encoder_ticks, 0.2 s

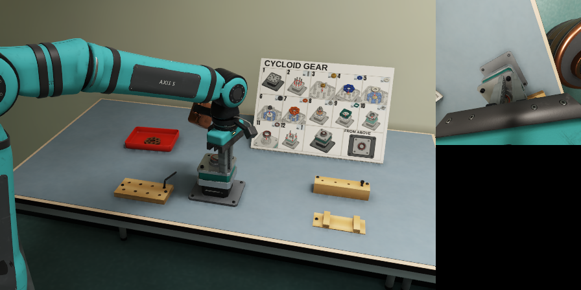R joints 43 3 107 0 69 -111, 506 -420 110, 0 0 -100, -92 38 0, 14. Camera -499 -557 749, 86 14 -49, 15 -99 -1
2541,2086,3271,2047,2832,786,14

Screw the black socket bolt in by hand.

2542,2086,3271,2048,2831,409,14
